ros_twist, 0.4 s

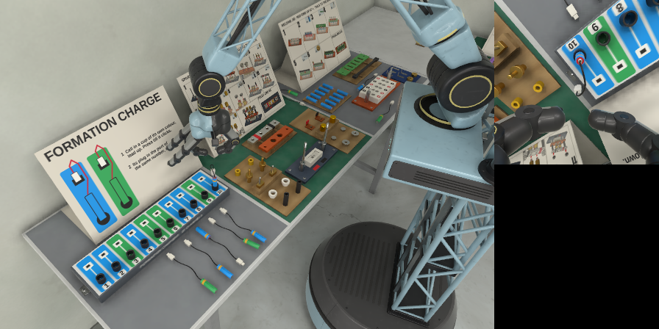R 654 225 141, 4 -7 -100, 85 53 0, 24, tips 0 -25 158, 30 122 159, 0 23 160, -30 125 157. Base. Camera 245 956 915, 27 -66 -70, -92 -38 1

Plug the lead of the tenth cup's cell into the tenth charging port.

twist: {linear: {x: 0.010, y: -0.010, z: -0.032}, angular: {x: 0.12, y: -0.05, z: 0.13}}
gripper: {position: 0.025}
thumb: {thumb_x: 0.000, thumb_y: 0.000, thumb_z: 0.000}
index: {index_x: 0.000, index_y: 0.000, index_z: 0.000}
middle: {middle_x: 0.000, middle_y: 0.000, middle_z: 0.000}
ring: {ring_x: 0.000, ring_y: 0.000, ring_z: 0.000}
cmd_vel: {linear: {x: 0.000, y: 0.000}, angular: {z: 0.000}}
